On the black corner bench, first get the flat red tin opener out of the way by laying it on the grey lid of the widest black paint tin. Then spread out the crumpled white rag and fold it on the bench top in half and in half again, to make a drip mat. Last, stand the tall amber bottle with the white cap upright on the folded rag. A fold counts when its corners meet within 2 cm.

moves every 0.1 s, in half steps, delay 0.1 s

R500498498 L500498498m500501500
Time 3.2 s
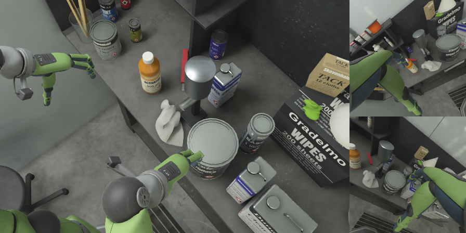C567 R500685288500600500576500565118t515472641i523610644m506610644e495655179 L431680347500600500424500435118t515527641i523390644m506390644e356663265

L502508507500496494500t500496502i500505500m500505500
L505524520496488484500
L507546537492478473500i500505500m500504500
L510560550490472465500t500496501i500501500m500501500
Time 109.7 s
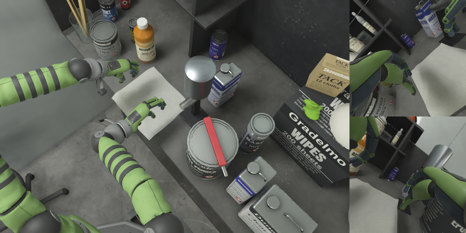C567 R484764366551575541556434551040t515514646i523568644m506569644e495705257 L454764402512596524417523450040t515487647i523431644m506431644e348692323

R477518476516496487500 L478518472513504474500e487472460
R481518479514496487500 L484518473510504478500
R483518479514498487500 L484516473508504477500
R479520476516496485500 L476520471511502474500e548444467
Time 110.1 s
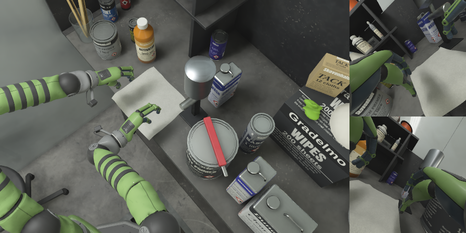C567 R480767363555567549549426546044t515511646i523570644m506571644e493706258 L451767399527592530420538454044t515489647i523430644m506429644e348686316

R467530467521494481500e459516515 L466528465516504463500e497492487
R460540461527494476500e432518518 L456538460522504454500
R459548459530494472500e413524519 L453546457523504448500
R462554462530494472500e404536521 L457554458523504448500
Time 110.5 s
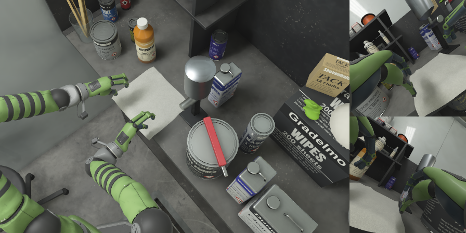C567 R474773358562550561536413535045t515511646i523570644m506571644e482709261 L445773392550578538432563461044t515489647i523430644m506429644e345687313

R464566462527494476500e400550522 L463568460520504453500
R468574465522494479500e398560520 L466576463516504461500
R474572471517496484500e408560514 L472572470514504470500
R483554479511498488500e430552509 L483556479509504480500
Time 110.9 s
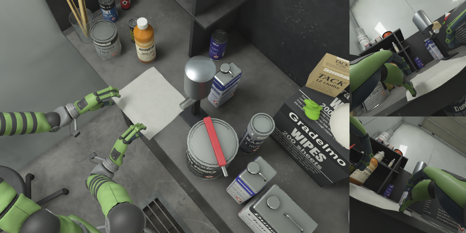C567 R468783353565531570522405523045t515511646i523570644m506571644e468716264 L439783387569557545451582471044t515489647i523430644m506429644e329709318

R491528487e460530504 L493530488505502489500
R497510495502500499500
hold
R500498498
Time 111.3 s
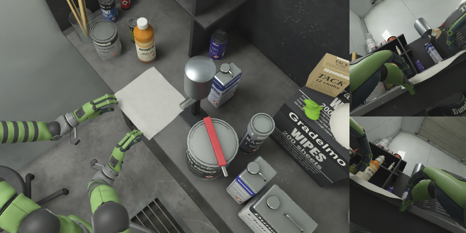C567 R466790350565524572516403518045t515511646i523570644m506571644e459722265 L437790384575548546459588475044t515489647i523430644m506429644e324723320

hold
hold
R506500501 L508500508
R513502507e490504500 L518500517
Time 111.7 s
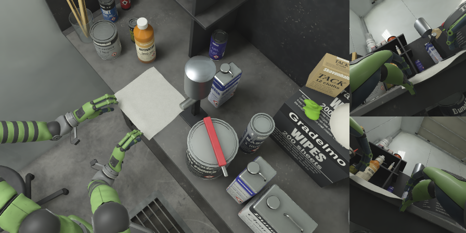C567 R466790350565524572516403518045t515511646i523570644m506571644e459722265 L437790385574548546459588475044t515489647i523430644m506429644e324723319

R523502516e482504498 L529502526
R525500523e488504499 L533500525
R523498522 L532498522
R520498517 L525496515
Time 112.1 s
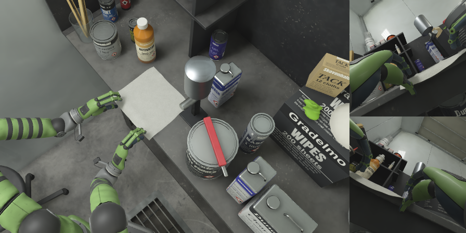C567 R469791353565524572516403518045t515511646i523570644m506571644e457723265 L442791389575548546459588475044t515489647i523430644m506429644e326726324

R512496509 L515498508
hold
hold
hold
